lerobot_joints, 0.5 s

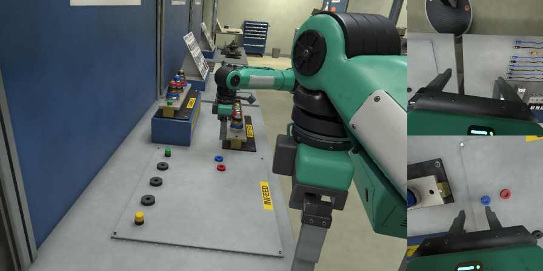R joints 76 62 -74 112 86 -97 40, 528 -332 95, -1 -1 -100, -16 99 -1, 48. L joints 121 86 -82 133 -60 115 -125, 320 388 293, 0 -1 -100, 0 100 -1, 110. Torso joints 607. Camera 380 703 537, 19 -90 -40, -97 -24 7
{"right_j1.pos": 76.2, "right_j2.pos": 62.1, "right_j3.pos": -73.5, "right_j4.pos": 112.1, "right_j5.pos": 85.5, "right_j6.pos": -96.8, "right_j7.pos": 39.9, "right_grip.pos": 44, "left_j1.pos": 120.5, "left_j2.pos": 85.9, "left_j3.pos": -82.0, "left_j4.pos": 133.4, "left_j5.pos": -59.9, "left_j6.pos": 114.9, "left_j7.pos": -125.4, "left_grip.pos": 100, "t1.pos": 606.6}

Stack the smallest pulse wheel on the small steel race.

{"right_j1.pos": 71.8, "right_j2.pos": 58.0, "right_j3.pos": -77.6, "right_j4.pos": 112.4, "right_j5.pos": 80.0, "right_j6.pos": -91.0, "right_j7.pos": 44.2, "right_grip.pos": 44, "left_j1.pos": 120.5, "left_j2.pos": 86.0, "left_j3.pos": -82.0, "left_j4.pos": 133.4, "left_j5.pos": -59.8, "left_j6.pos": 114.9, "left_j7.pos": -125.4, "left_grip.pos": 100, "t1.pos": 606.4}
